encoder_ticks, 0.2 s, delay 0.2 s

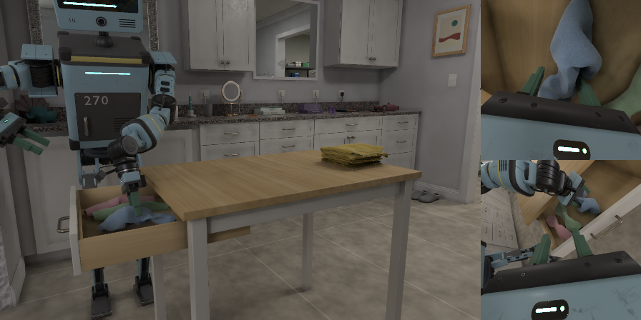R joints 88 65 -74 96 -48 54 -52, 510 -240 890, 10 83 -55, 88 -33 -34, 43. L joints 89 -9 -90 35 -132 59 -33, 646 -2 680, 38 7 -92, -92 0 -38, 62. Torso joints 405. Base. Camera 1630 -150 1017, -87 45 -18, 46 89 -1
3048,2783,1201,3138,1501,2662,1453,43,3061,1948,1020,2441,545,2721,1675,62,405,0,0,2048

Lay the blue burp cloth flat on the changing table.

3048,2783,1201,3138,1500,2662,1454,42,3081,1979,1023,2518,553,2776,1696,62,405,0,0,2048
